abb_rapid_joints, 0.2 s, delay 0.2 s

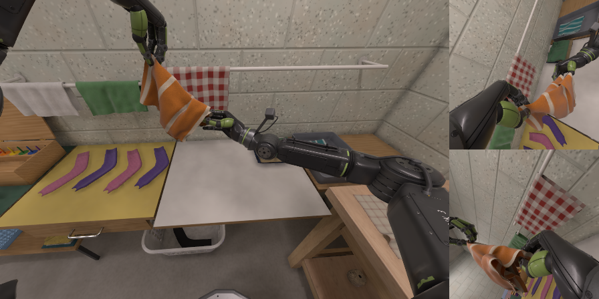R joints 81 34 -91 95 86 16 89, 543 70 362, -15 97 18, 99 14 7, 0, tips 15 44 122, 22 56 125, 4 55 124, -12 52 122, -27 54 109. L joints 121 29 -70 67 87 -101 4, 534 180 526, 4 22 -98, -85 53 8, 0, tips 16 -43 122, 22 -58 126, 5 -59 124, -13 -53 121, -28 -54 110. Torso joints 440. Base. Head 0 40. Camera 109 0 599, 76 0 -65, 0 -100 0
T_ROB_R: MoveAbsJ [81.4,33.8,-91.0,95.3,85.7,15.7,89.4], vmax, fine, tool0;
T_ROB_R: g_MoveTo 0.0;
T_ROB_R: Set_thumb [15.3,44.1,121.7];
T_ROB_R: Set_index [21.7,55.7,124.8];
T_ROB_R: Set_middle [3.9,55.0,123.8];
T_ROB_R: Set_ring [-12.5,51.8,121.7];
T_ROB_R: Set_little [-27.4,53.7,109.1];
T_ROB_L: MoveAbsJ [120.6,28.7,-69.7,66.6,86.7,-101.3,3.8], vmax, fine, tool0;
T_ROB_L: g_MoveTo 0.3;
T_ROB_L: Set_thumb [16.2,-43.0,122.5];
T_ROB_L: Set_index [22.1,-57.8,125.6];
T_ROB_L: Set_middle [4.6,-58.8,124.4];
T_ROB_L: Set_ring [-12.6,-52.7,121.4];
T_ROB_L: Set_little [-27.9,-54.5,109.5];
Set_torso [440.4];
Set_base [0.0,0.0,0.0];
Set_head [0.1,40.1];

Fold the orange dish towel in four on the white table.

T_ROB_R: MoveAbsJ [88.6,35.4,-89.9,95.2,85.5,1.9,86.8], vmax, fine, tool0;
T_ROB_R: Set_thumb [16.9,55.4,116.9];
T_ROB_R: Set_index [20.6,45.8,120.8];
T_ROB_R: Set_middle [4.1,53.6,123.5];
T_ROB_R: Set_ring [-12.5,52.6,121.7];
T_ROB_L: MoveAbsJ [118.7,31.1,-67.8,62.6,88.0,-99.9,3.0], vmax, fine, tool0;
T_ROB_L: g_MoveTo 0.0;
T_ROB_L: Set_thumb [17.4,-58.9,115.1];
T_ROB_L: Set_index [20.6,-44.6,120.6];
T_ROB_L: Set_middle [4.7,-54.3,122.4];
T_ROB_L: Set_little [-27.8,-54.9,109.5];
Set_base [0.0,0.1,0.0];
